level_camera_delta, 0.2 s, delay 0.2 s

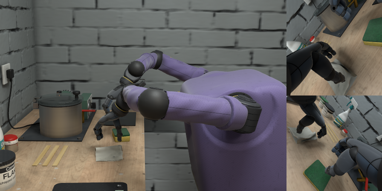R -109 394 1444, -1 100 0, -91 -1 -43, 50, tips 16 8 106, 26 73 107, 7 73 107. L -123 453 1302, 3 100 -1, 94 -3 -33, 66, tips 17 1 106, 26 -81 107, 7 -81 107. Camera 517, 0 22 98, 100 -1 0

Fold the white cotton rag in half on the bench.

R500500500500500500501t500500500i500500500m500500500 L502501499500463503501t500500500i500499500m500500500
